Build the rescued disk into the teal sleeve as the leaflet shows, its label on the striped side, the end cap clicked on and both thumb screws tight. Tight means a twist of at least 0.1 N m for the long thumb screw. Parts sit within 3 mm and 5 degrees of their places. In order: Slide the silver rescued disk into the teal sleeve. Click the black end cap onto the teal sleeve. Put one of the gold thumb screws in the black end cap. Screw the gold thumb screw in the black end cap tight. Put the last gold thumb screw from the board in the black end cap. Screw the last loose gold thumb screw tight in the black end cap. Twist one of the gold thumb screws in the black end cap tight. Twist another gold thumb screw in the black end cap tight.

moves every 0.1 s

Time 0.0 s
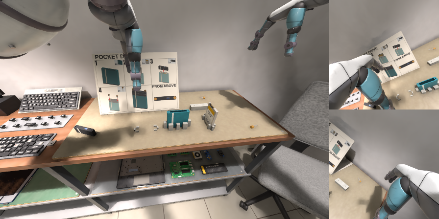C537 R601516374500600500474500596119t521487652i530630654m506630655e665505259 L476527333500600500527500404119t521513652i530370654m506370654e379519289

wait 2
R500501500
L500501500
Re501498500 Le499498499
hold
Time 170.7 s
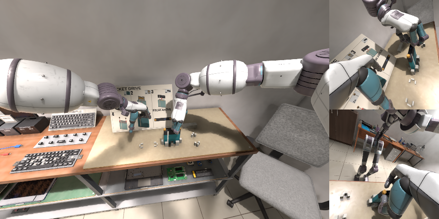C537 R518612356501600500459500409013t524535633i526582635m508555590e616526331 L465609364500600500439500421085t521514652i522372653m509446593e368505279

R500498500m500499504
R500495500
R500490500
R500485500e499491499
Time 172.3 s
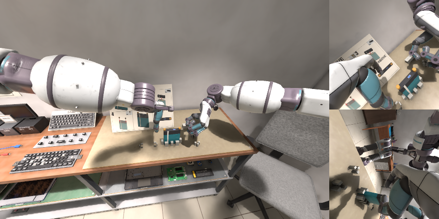C537 R528611356420560500500499400013t524535633i526582635m509554593e643544309 L490603360501600499485499401056t522493653i522389655m509446593e384507295

R502509501501497508500e500511499 L518495497501489501500t500489500i500509500
R498507498500498505500e500515499 L511498496500492501500t500489500i500510500
R498506499500497505500e500524497 L512497497500492500500t500490500i500511500
R502508500500497505500e500532495 L514498498500493500500t500491500i500511500
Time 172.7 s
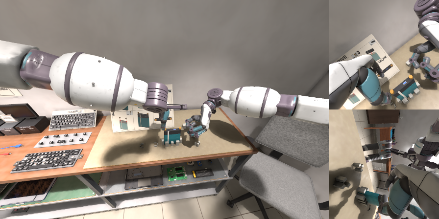C537 R529614357414551496505500400013t524535633i526582635m509554593e644551309 L498602359501600500500500400033t521478653i522404655m509446593e393506300

R504509502500498505500e500536493 L516498498500493500500t500491500i500511500
R503509501500498505500e499537493 L515499498500493501500t500491500i501510500
R501507500500498505500e498537492 L514498498500492501500t500492500
R501507500499498505500e497538491 L514498497500491500500t500498500i501506500
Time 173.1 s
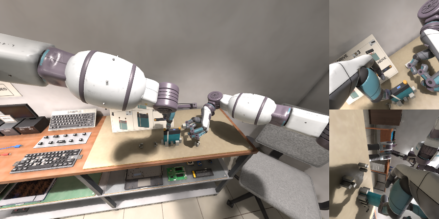C537 R530617357411545493508500400013t524535633i526582635m509554593e643566305 L503601358500600500511500401018t521468653i523415655m509446593e400505304

R502509501499498506500e494541491 L524499496500486500500t500497500
R503511501499497507500e491546490 L536502495500480500500t500496499i500506499m500500499
R504509501500498506500e492537490 L538505495500480501500t500499500i500501500m499500500
R504506500e496520494 L529508496500485501500t500499500i500499500
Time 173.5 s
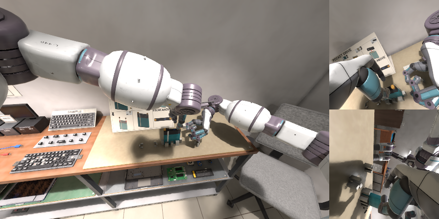C537 R531620356408538490511500401013t524535633i526582635m509554593e640582301 L515602356501600500535500406013t521466653i523419655m508446592e416506310

R500500500500500501500 L516506497500491501500t500501500m500500501
R498500499 L505503498
hold
hold
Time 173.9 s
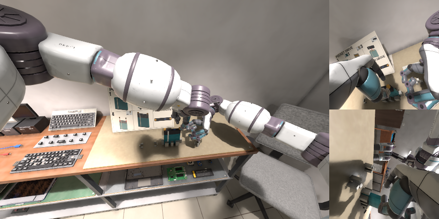C537 R531620357408538489511500401013t524535633i526582635m509554593e640584301 L518603356500600500540500408014t521467653i523418655m509446593e423507313

hold
hold
hold
hold
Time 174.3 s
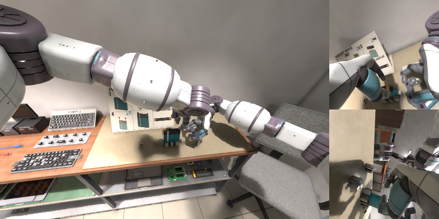C537 R531620356408538489511500401013t524535633i526582635m509554593e640583301 L518603356500600500539500408015t521467653i523418655m509446593e423507313

hold
R499500501
hold
hold
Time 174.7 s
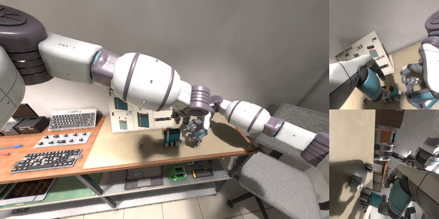C537 R531620357408538489511500401013t524535633i526582635m509554593e640584301 L518603356500600500539500408015t521467653i523418655m509446593e423507313

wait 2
Rt500499502i500502503m500500501
Rt501490511i499513513m499502516
Rt501473520i500530519m498519543
Rt499462517i503540513m497557556
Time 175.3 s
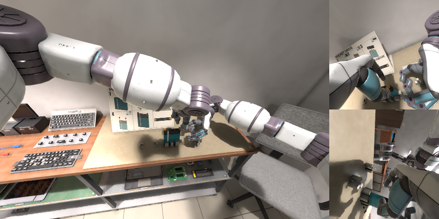C537 R531620357408538489511500401035t525523646i525599650m507557614e640584301 L518603356500600500539500408015t521467653i523418655m509446593e423507313

Rt500466507i505531503m498570541
Rt497479499m499553515
Rt498490498m500525501
hold
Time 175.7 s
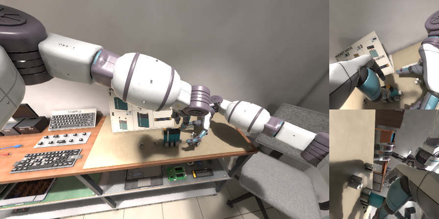C537 R531620357408538489511500401119t522488652i529629653m505628655e640584301 L518603356500600500539500408015t521467653i523418655m509446593e423507313

hold
hold
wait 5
R499501500t499507501i500494501m500498500 L500501500
R497501500t499510501i500491501m500494500e497506499 L500503500
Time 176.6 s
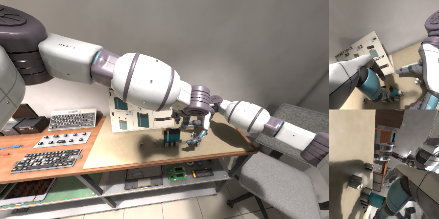C537 R530621357408538489511500401116t521490653i529625654m506629655e640584301 L518603356500600500539500408015t521467653i523418655m509446593e423507313

R494503499t500512501i500489501m500491500e495511499 L500506500
R491504499t500511500i500490500m500490500e494513499 L501507500
R490505499t500511500i500490500m500490500e493513500 L500509500
R490503499t500510500i500490500m500490500e493512499 L500507500
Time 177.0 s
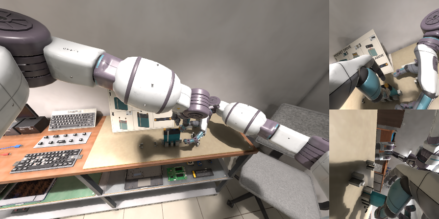C537 R527622357408538489511500401088t521505653i529611655m506616655e637589301 L518606356500600500539500408015t521467653i523418655m509446593e423509314

R490504499t500510500i500490500m500489500e493512499 L500506500
R490505498t500511500i501489500m500489500e493512499 L500504500
R490504499t500511500i501489500m500489500e494510500
R489504499t500510500i500489500m500490500
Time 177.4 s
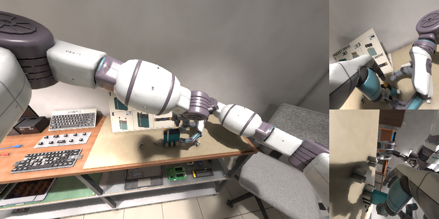C537 R523624356408538489511500401064t521517653i530599655m506604655e634593301 L518608356500600500539500408015t521467653i523418655m509446593e424510314

R489504499t500509500i500490500m500490500
R490504498t500508500i500490500m500489500 L500500500
R490504498t500509500i500495500m500489500
R491504499t500508500i500495500m500493500
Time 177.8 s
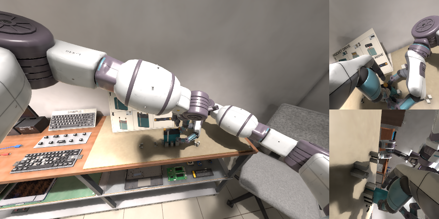C537 R519626355408538489512500401038t521529653i530587655m506588655e632596302 L518608356500600500539500408015t521467653i523418655m509446593e424510314

R493503500t500502500i500496500m500495500
R496502500500501500500t500503500m500496500
Rt500505499i500496499m500497499
Rt499500500i500499500m500499500
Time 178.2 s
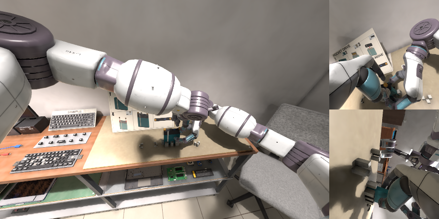C537 R517626355408538490511500401028t521534653i530582654m506584654e631597302 L518608356500600500539500408015t521467653i523418655m509446593e424510314

Rt500501500i500499500m500499500
Rt501508498i500494499m500497499
Rt500502500i500498500m500497500
Rt500502500i500496500m500496500
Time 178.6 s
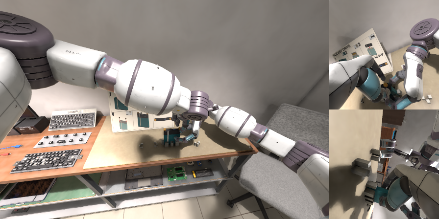C537 R517626355408538490511500401022t522537652i530579654m506581654e631596302 L518608356500600500539500408015t521467653i523418655m509446593e424510314

Rt499500501m500496501
Rt500502500i500496500m500496500
Rt500503500i500496500m500495500
Rt500503500i500496500m500495500
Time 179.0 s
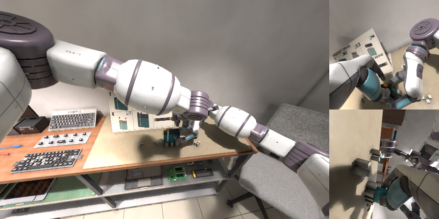C537 R517626355408538490511500401016t522539653i530575654m506575654e631597302 L518608356500600500539500408015t521467653i523418655m509446593e424510314

Rt500503500i500496500m500495500
Rt500500501i500501500m500495500
Rt501510497i500494497m500497498
Rt502522493i499486495m500494497
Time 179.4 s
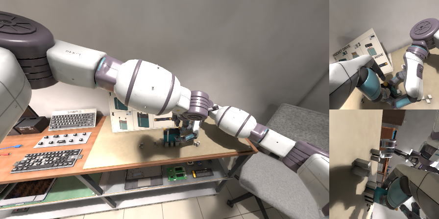C537 R517626355408538490511500401012t522541653i530573654m506573655e631596302 L518608356500600500539500408015t521467653i523418655m509446593e424510314

Rt503531488i499481493m501491495
Ri499481493
Rt504530488i500480492m501489495
hold
hold
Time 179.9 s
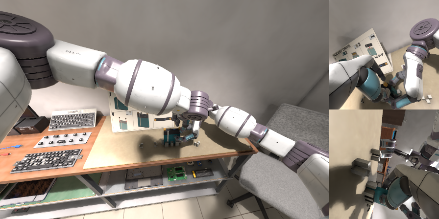C537 R517626355408538490511500401010t522542653i531572654m506573654e631597302 L518608356500600500539500408015t521467653i523418655m509446593e424510314

hold
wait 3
L500501500t500498500i500502500
L500502500t500495499i500505499m500500499
Lt500500501i500501500m500500499
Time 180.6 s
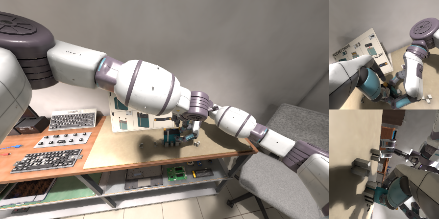C537 R517626355408538490511500401010t522542653i531572654m506573654e631597302 L518608356500600500539500408010t521464652i523421654m509446593e424510314

Lt500498500i500503500m499500500
Lt500497501i500503501m500500501
Lt500496500i500504500
Lt500496500i501505500
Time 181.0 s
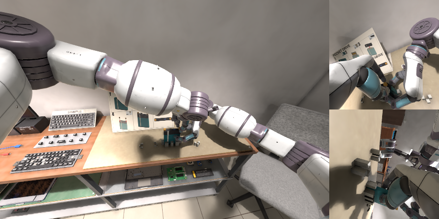C537 R517626355408538490511500401010t522542653i531572654m506573654e631597302 L518608356500600500539500408007t522462653i523423655m508446593e424510314

Lt500495500i501506500
hold
Lt500496500i501505500
Lt500492497i501509497m500500499
Lt502480493i503520492m500500496
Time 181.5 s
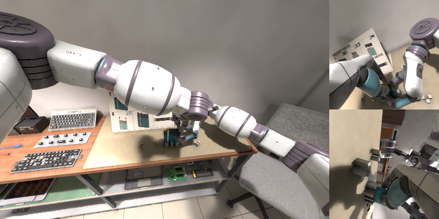C537 R517626355408538490511500401010t522542653i531572654m506573654e631597302 L518608356500600500539500408000t522458653i524429655m509446593e424510314

Lt503470487i505530485
L501500501500502500500t504469487i506530485m500500496
L501500501500511500500t504469487i506530485m500500496
L501499500500521500500m500500496
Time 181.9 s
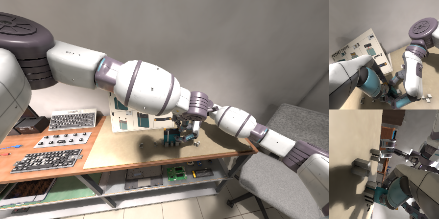C537 R517626355408538490511500401010t522542653i531572654m506573654e631596302 L519609356500600500534500406000t522456653i524430654m509446588e423510314

L500499500500529499500m500500496
L500500501500533499500t503472489i505528488m500500496
L500500501500532499500t502479493i504522492m500500496
L500499500499528499500t500486496i502515495m500500496
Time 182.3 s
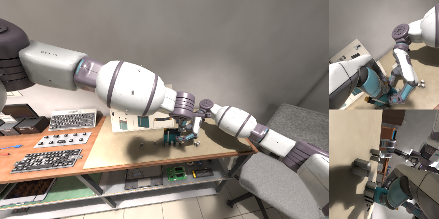C537 R518626355408538490511500401010t522542653i531572654m506573654e631596302 L519609356499600500498500400000t523456653i525430655m509445583e412510310

L500500500499517499500t499487496i502515495m500500496
L500500501500507499500m500499497
L501500500t498486495i503516494
Lt498483494i503519492
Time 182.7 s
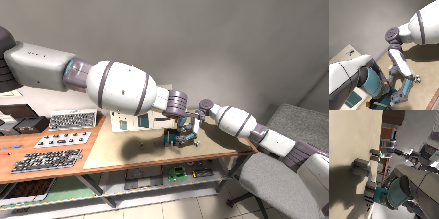C537 R517626355408538490511500401010t522542652i531572654m506573654e631596302 L519608356500600500478500403000t524456653i524429655m509444578e407510309

Lt498480493i504523491
Lt499490497i502511496
Lt501500500i500499500
Lt500501500
hold
Lt500501500i500499500
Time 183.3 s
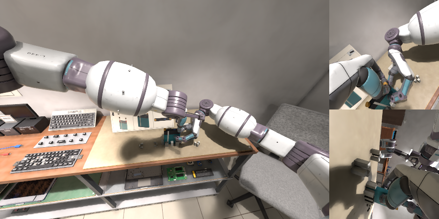C537 R517626355408538490511500401010t522542652i531572654m506573654e631596302 L519608356500600500478500403002t524458653i524427655m509444578e407510309

hold
Lt500505500i499495500m500500501
Lt499508500i499490500m500500502
Lt498509500m500501509
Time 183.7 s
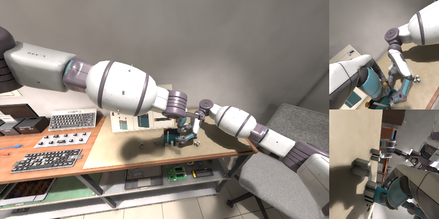C537 R517626355408538490511500401010t522542652i531572654m506573654e631597302 L519608356500600500478500403009t524463653i523422655m509444579e407510309

Lt498505500m500501506
Lm500501509
Lt499500500m500500507
L500500500500497500500t499499500i500501500
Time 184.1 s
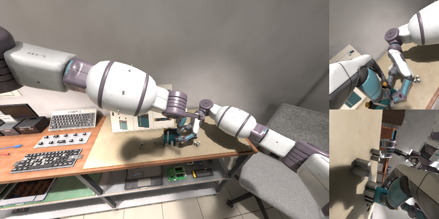C537 R517626355408538490511500401010t522542653i531572654m506573654e631597302 L519608356500600500478500403016t522468653i523416655m509446590e407510309

L500500500500493500500e507497502
L501500500500485500500m500500501
L500500501500476500500
L501499500499470500500
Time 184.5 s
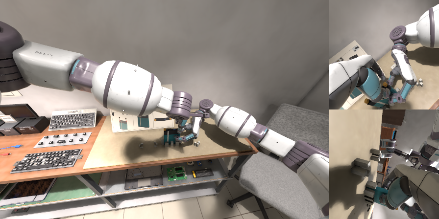C537 R517626355408538490511500401010t522542653i531572654m506573654e631597303 L519608356501600500497500400015t521467653i523417655m509446592e412510310

L501499500499468501500
L501499500500472501500e531499509
Re501499501 L500500500500479501500
L499501499500488501500
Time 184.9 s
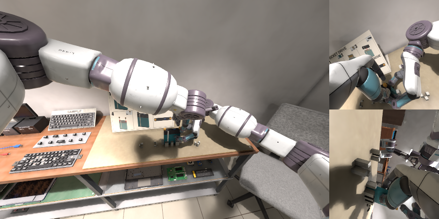C537 R517625355408538490511500401010t522542652i531572654m506573654e631596302 L519607356501600499535499406015t521467653i523417655m509446592e422509313

hold
L500502499500498501500
L500500500
hold
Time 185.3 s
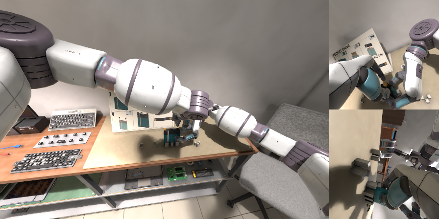C537 R517626355408538490511500401010t522542653i531572654m506573654e631596303 L519608356501600500539500408015t521467653i523417655m509446592e424509314

hold
hold
L500501501t500499500i500503499
L500502501t501494499i501508498m500500499
Lt500499500i500503500m500500501
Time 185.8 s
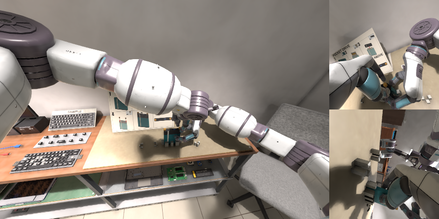C537 R517626355408538490511500401010t522542653i531572654m506573654e631596303 L519608356500600500539500408011t522465653i523421654m509446592e424510314

Lt500497500i500503500
Lt500497501i500502501
Lt500496500i501504500
Lt500495500i501504500
